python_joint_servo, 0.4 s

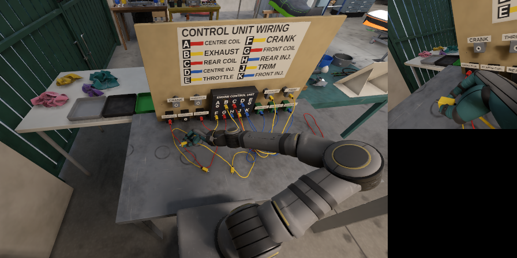R joints 80 56 76 133 31 15 -43, 420 129 147, -17 80 -57, 98 21 -1, 3, tips 15 28 104, 14 49 105, 5 38 53. Torso joints 587. Base. Head -8 49. Camera 17 147 707, 65 -9 -75, -14 -99 0
arm.servo_j([1.394, 0.972, 1.330, 2.316, 0.546, 0.260, -0.743])
arm.gripper.move(0.003)
arm.move_thumb(0.015, 0.028, 0.104)
arm.move_index(0.014, 0.049, 0.105)
arm.move_middle(0.005, 0.038, 0.053)
torso.move(0.587)
base.move(0.000, 0.000, 0.000)
head.move(-0.141, 0.855)

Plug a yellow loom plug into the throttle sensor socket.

arm.servo_j([1.206, 1.087, 1.502, 2.349, 0.669, -0.357, -0.585])
arm.gripper.move(0.000)
arm.move_thumb(0.018, 0.053, 0.093)
arm.move_index(0.018, 0.025, 0.093)
